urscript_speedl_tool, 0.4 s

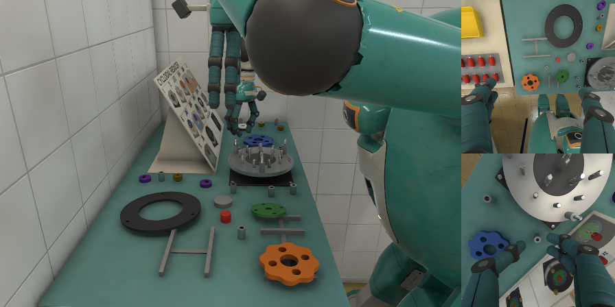R 33 366 1036, -5 100 -5, -73 -6 -69, 32, tips 0 -28 146, 12 21 147, -12 21 147. L -2 130 573, 0 100 0, 14 0 99, 126, tips 0 75 145, 12 -74 147, -12 -74 147. Base. Camera 452, 0 39 92, 100 0 0

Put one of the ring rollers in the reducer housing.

speedl(in_tool([-0.036, -0.012, 0.085, 0.00, -0.01, 0.11]), a=5) # right
rq_move(223) # right
set_thumb([0.000, 0.021, -0.010]) # right
set_index([0.000, -0.021, -0.007]) # right
set_middle([0.000, -0.021, -0.007]) # right
speedl(in_tool([0.000, 0.000, 0.000, 0.00, 0.00, 0.00]), a=5) # left
rq_move(0) # left
set_thumb([0.000, 0.000, 0.000]) # left
set_index([0.000, 0.000, 0.000]) # left
set_middle([0.000, 0.000, 0.000]) # left
set_base([0.000, 0.000, 0.000])
